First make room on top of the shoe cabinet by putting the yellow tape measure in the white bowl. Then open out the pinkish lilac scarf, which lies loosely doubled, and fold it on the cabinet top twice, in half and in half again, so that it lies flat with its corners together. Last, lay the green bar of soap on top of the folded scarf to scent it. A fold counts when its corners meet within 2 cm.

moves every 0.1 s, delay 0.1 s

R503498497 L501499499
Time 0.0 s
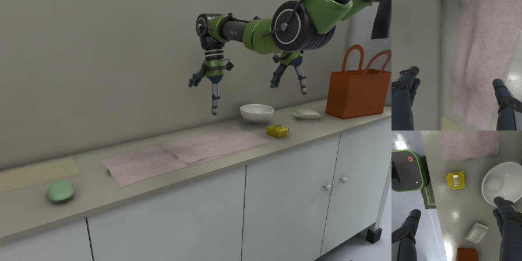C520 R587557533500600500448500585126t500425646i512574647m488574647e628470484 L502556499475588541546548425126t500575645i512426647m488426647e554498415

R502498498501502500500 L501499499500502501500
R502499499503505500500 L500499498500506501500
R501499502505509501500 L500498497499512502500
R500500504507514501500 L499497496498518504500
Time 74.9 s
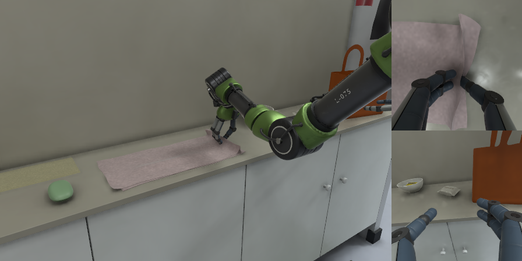C520 R674577531449524583585500552072t500455645i512544647m488544647e681586418 L520599505481597512585510552003t500509646i512491647m488488647e556562415

L500500499500500501500t500493499i500507499m500506500
Lt500497498i500508499m500507499
L500499499i500505498m500508499
Lt500493497m500504498
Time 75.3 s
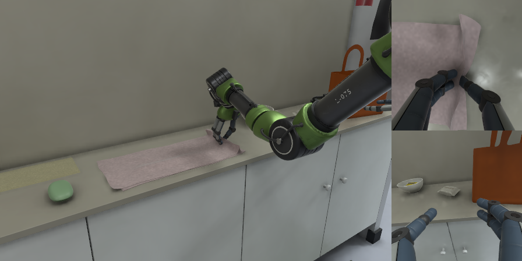C520 R674577531449524583585500552072t500455645i512544647m488544647e681586418 L520599505480597512585511552001t500510648i512493649m488490648e556562415

Lt500486495i500508496m500508497
Lt500480491i500513494m500512494
Lt500478489i500516492m500516493
Lm500515493
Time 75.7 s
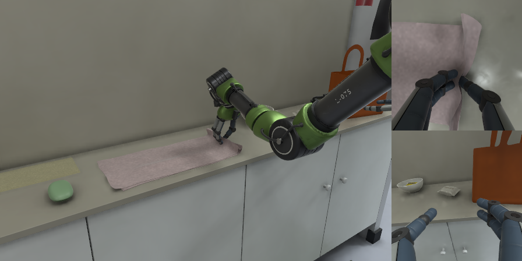C520 R674577531449524583585500552072t500455645i512544647m488544647e681586418 L520599505480597512585511552000t500508647i512494648m488491648e557562415

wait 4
L501497500
L503494501
L506490503
L509487504
L512487506
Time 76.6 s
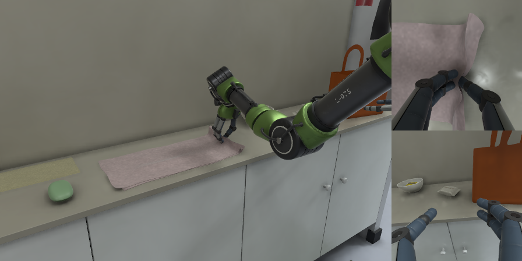C520 R674577531449524583585500552072t500455645i512544647m488544647e681586418 L520597506480597512585511552000t500507647i512494648m488491647e557562416

L514489507
L513492507
L511495506
hold
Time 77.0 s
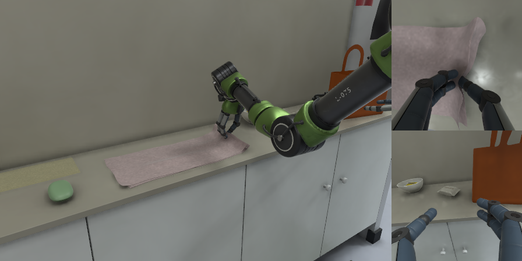C520 R674577531449524583585500552072t500455645i512544647m488544647e681586418 L524594508480597512585511552000t500507647i512494648m488492647e558561418

hold
hold
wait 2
Li500515493
Lt500487493i500509495m500508496
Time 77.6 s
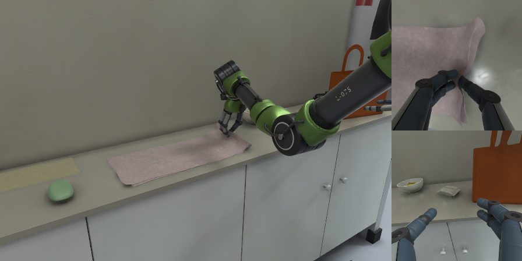C520 R674577531449524583585500552072t500455645i512544647m488544647e681586418 L526593509480597512585511552000t500507647i512494648m488492647e559561418

Lt500502497i500497498m500498498
Lt500512499i500488499m500490499
Lt500515499i500487499m500488500
Lt500513501
Lt500505500i500494500
